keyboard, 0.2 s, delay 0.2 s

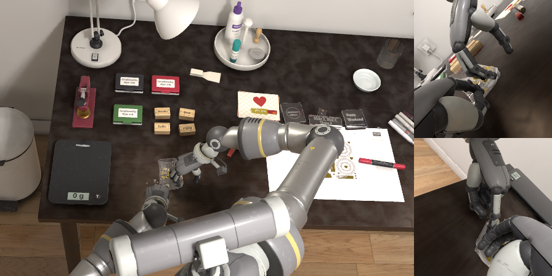R 136 1584 917, 11 99 -4, -97 10 -20, 39, tips 13 14 105, 18 65 105, 3 65 105, -11 66 102, -23 67 92. L 63 1603 852, 2 98 19, -9 19 -98, 0, tips 27 -66 79, 24 -92 102, 4 -34 54, -8 -32 50, -18 -32 46. Camera 2360, 10 82 56, 99 -12 0

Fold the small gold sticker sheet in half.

R> d5 w2 middle 1 0 0 ring 1 -1 0
